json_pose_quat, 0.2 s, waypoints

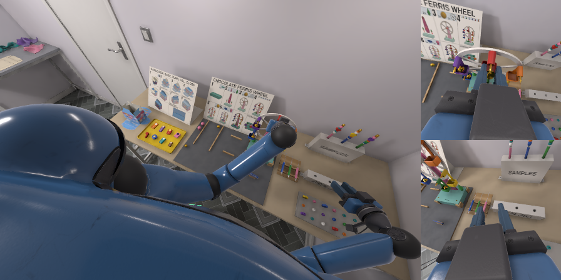R 480 -393 218, 80 28 -53, 33 -94 0, 33. L 601 -71 320, 80 -2 -61, -2 -100 0, 20. Base. Camera 93 30 823, 49 24 -84, 44 -90 0
{"right": {"position": [0.480, -0.393, 0.218], "rotation": [0.082, -0.862, -0.149, -0.478], "gripper": 0.033}, "left": {"position": [0.601, -0.071, 0.320], "rotation": [0.005, 0.896, -0.009, 0.444], "gripper": 0.020}, "base": [0.000, 0.000, 0.000]}

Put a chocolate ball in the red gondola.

{"left": {"position": [0.618, -0.070, 0.318], "rotation": [0.005, 0.896, -0.009, 0.445], "gripper": 0.015}}
